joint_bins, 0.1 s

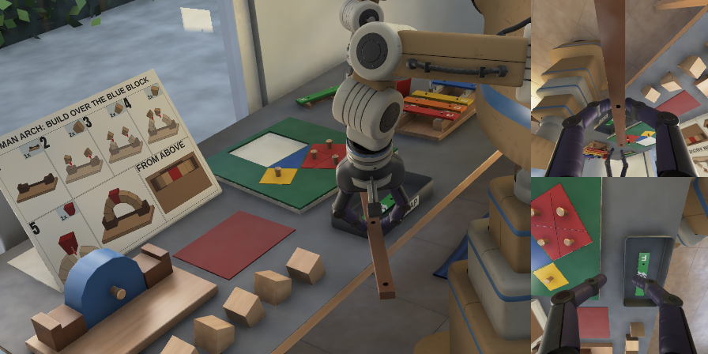R joints 125 8 -108 113 -63 20 61, 339 -82 129, 4 5 -100, -71 71 1, 36, tips 0 -27 146, 0 26 147. L joints 131 54 -119 100 -73 36 -46, 391 322 173, -2 -35 -94, 100 -7 0, 13, tips 0 13 144, 0 -16 145. Torso joints 380. Base. Camera 509 1239 749, 3 -89 -46, -99 4 -13

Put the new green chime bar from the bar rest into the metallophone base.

132 144 122 138 129 127 122 77 128 128 128 128 128 128 128 128 128 128 128 128 128 0 128 128 128 128 128 128 128 128 128 128
